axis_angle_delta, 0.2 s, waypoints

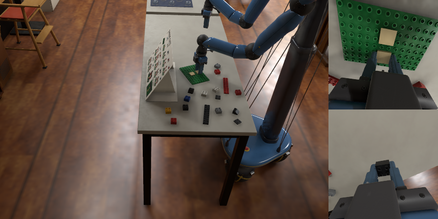R 393 -496 131, 0 0 -100, -36 -93 0, 30. L 479 -57 25, 0 0 -100, 39 -92 0, 31. Base. Camera 777 1619 1203, -4 -74 -67, -100 2 4

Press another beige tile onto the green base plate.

right position: 0.1 0.0 0.0; rotation: 0.23 0.97 0.02 0.1; gripper: 0.0
left position: 0.0 0.1 -0.5; rotation: 0.05 1.00 0.03 0.1; gripper: 0.0
base: 0.0 0.0 0.0
